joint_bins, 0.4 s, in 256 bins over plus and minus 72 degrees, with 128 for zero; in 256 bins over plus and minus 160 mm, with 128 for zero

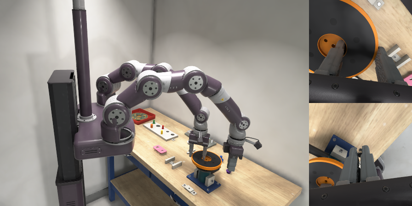R joints 11 48 22 66 0 44 -167, 545 -283 185, 0 0 -100, -39 -92 1, 9. L joints -37 56 19 62 0 42 89, 469 -114 147, 0 -1 -100, -80 60 -1, 56. Torso joints 828. Base. Camera -33 -990 787, 27 90 -35, 96 -27 4

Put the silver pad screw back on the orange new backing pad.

128 128 128 128 128 128 128 1 128 128 128 128 129 128 127 178 128 128 128 128
